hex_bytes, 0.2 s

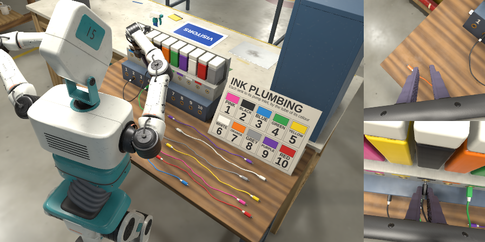R -132 912 1371, 23 93 30, 79 0 -61, 13. L -453 881 1255, -9 93 37, 97 0 23, 26. Base. Camera 1071, 2 69 73, 100 -3 0

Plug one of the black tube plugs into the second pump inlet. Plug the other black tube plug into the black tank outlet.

839800815800800800FFF800800800800800800CC5800800800
